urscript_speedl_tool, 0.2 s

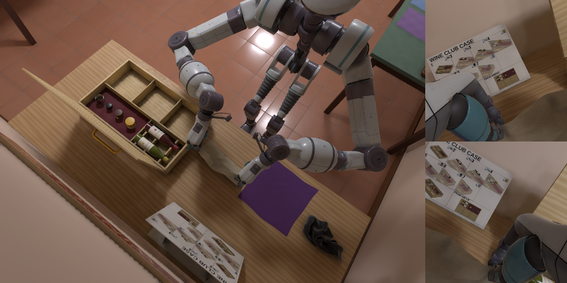R 23 1221 498, 1 99 -13, -61 -10 -79, 0, tips 21 45 154, 30 63 155, 5 59 154. L 220 1221 354, -19 98 3, 59 9 80, 0, tips 20 -46 154, 29 -63 155, 6 -57 153. Base. Camera 2197, 7 91 40, 100 -8 0

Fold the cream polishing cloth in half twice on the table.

speedl(in_tool([-0.006, 0.053, 0.055, 0.08, 0.00, 0.01]), a=5) # right
rq_move(255) # right
set_thumb([0.000, 0.000, 0.000]) # right
set_index([0.000, 0.000, 0.000]) # right
set_middle([0.000, 0.000, 0.000]) # right
speedl(in_tool([-0.006, -0.054, 0.051, -0.08, 0.00, -0.02]), a=5) # left
rq_move(255) # left
set_thumb([0.000, 0.000, 0.000]) # left
set_index([0.000, 0.000, 0.000]) # left
set_middle([0.000, 0.000, 0.000]) # left
set_base([0.000, 0.000, 0.00])
